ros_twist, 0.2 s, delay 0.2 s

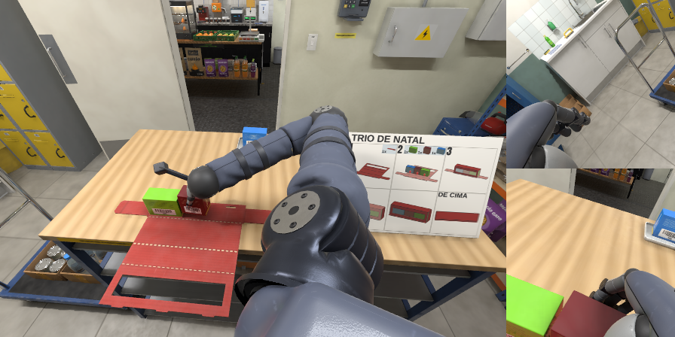R 443 -403 979, 38 14 -91, 33 -94 0, 43, tips 15 16 124, 21 74 125, 4 73 126, -12 72 122, -28 71 109. L 528 319 1068, 24 0 -97, -97 0 -24, 96, tips 16 13 123, 21 -106 124, 4 -106 125, -13 -107 122, -28 -104 102. Base. Head -66 40. Camera 85 -77 1475, 31 -69 -65, -91 -41 0

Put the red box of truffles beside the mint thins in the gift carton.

right_twist: {linear: {x: 0.006, y: -0.003, z: -0.027}, angular: {x: 0.00, y: 0.01, z: 0.10}}
right_gripper: {position: 0.028}
right_thumb: {thumb_x: 0.000, thumb_y: 0.000, thumb_z: 0.000}
right_index: {index_x: 0.000, index_y: 0.000, index_z: 0.000}
right_middle: {middle_x: 0.000, middle_y: 0.000, middle_z: 0.000}
right_ring: {ring_x: 0.000, ring_y: 0.000, ring_z: 0.000}
right_little: {little_x: 0.000, little_y: 0.000, little_z: 0.000}
left_twist: {linear: {x: 0.000, y: 0.000, z: 0.000}, angular: {x: 0.00, y: 0.00, z: 0.00}}
left_gripper: {position: 0.096}
left_thumb: {thumb_x: 0.000, thumb_y: 0.000, thumb_z: 0.000}
left_index: {index_x: 0.000, index_y: 0.000, index_z: 0.000}
left_middle: {middle_x: 0.000, middle_y: 0.000, middle_z: 0.000}
left_ring: {ring_x: 0.000, ring_y: 0.000, ring_z: 0.000}
left_little: {little_x: 0.000, little_y: 0.000, little_z: 0.000}
cmd_vel: {linear: {x: 0.000, y: 0.000}, angular: {z: 0.00}}
head: {pan: 0.00, tilt: 0.00}
